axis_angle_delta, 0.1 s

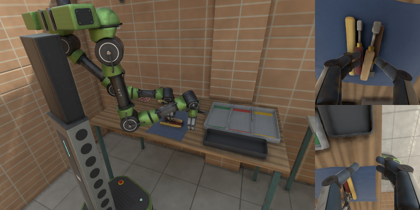R 428 -441 112, 0 0 -100, -96 -28 0, 39, tips 0 -29 146, 12 28 146, -12 27 146. L 517 -210 49, 0 0 -100, 96 28 0, 33, tips 0 26 145, 12 -24 147, -12 -24 147. Base. Camera -375 -928 771, 63 62 -47, 66 -74 -8

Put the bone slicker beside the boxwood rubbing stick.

right position: 0.0 0.0 0.0; rotation: -0.96 -0.29 -0.01 0.1; gripper: 3.9; thumb: 0.0 0.0 0.0; index: 0.0 0.0 0.0; middle: 0.0 0.0 0.0
left position: 0.1 2.4 3.3; rotation: 0.02 0.02 1.00 3.0; gripper: 3.5; thumb: 0.0 0.1 0.0; index: 0.0 -0.1 0.0; middle: 0.0 0.0 0.0
